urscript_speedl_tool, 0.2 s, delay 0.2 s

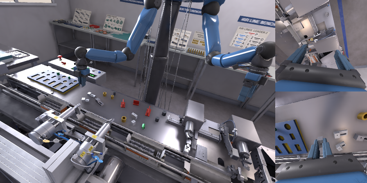R -325 545 795, -9 100 -2, 92 7 -38, 16. L 585 338 526, 2 98 -21, 82 10 56, 94. Base. Camera 1523, 7 58 81, 99 -12 0

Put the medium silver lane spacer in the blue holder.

speedl(in_tool([0.030, -0.222, 0.045, 0.04, 0.01, 0.04]), a=5) # right
rq_move(254) # right
speedl(in_tool([0.000, 0.000, 0.000, 0.00, 0.00, 0.00]), a=5) # left
rq_move(0) # left
set_base([0.000, 0.000, 0.00])
